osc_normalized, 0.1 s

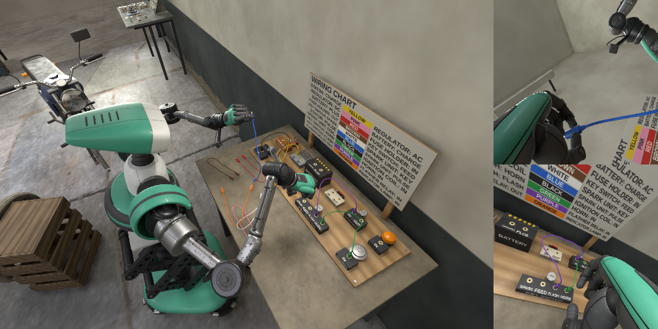R 529 -319 224, 2 9 -100, 96 -26 0, 15, tips 18 26 106, 17 67 108, 6 44 74, -10 40 66, -21 39 60. L 521 2 374, 91 -42 0, 27 58 -76, 0, tips 17 -36 105, 19 -57 107, 7 -45 62, -10 -43 56, -22 -42 51. Base. Camera 153 -768 984, 26 65 -72, 89 -45 -8

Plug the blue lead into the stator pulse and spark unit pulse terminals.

[0.000, 0.000, 0.000, 0.000, 0.000, 0.000, 0.70, 0.000, 0.000, 0.000, 0.000, 0.000, 0.000, 0.000, 0.000, 0.000, 0.000, 0.000, 0.000, 0.000, 0.000, 0.000, 0.000, 0.000, 0.000, 0.000, 0.000, 0.000, 1.00, 0.000, 0.000, 0.000, 0.000, 0.000, 0.000, 0.000, 0.000, 0.000, 0.000, 0.000, 0.000, 0.000, 0.000, 0.000, 0.000, 0.000, 0.000]
